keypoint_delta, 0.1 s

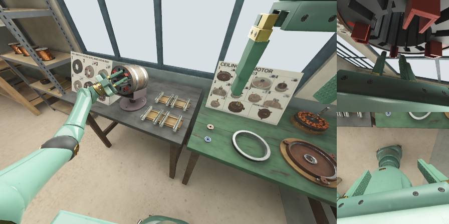R 167 93 141, 0 100 0, 99 0 -16, 110. L -244 286 569, 80 -27 53, -55 -67 50, 30. Base. Camera 530, 0 70 71, 100 0 0

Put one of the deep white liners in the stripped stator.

R500500499 L484495467505504497502506497 B500500500
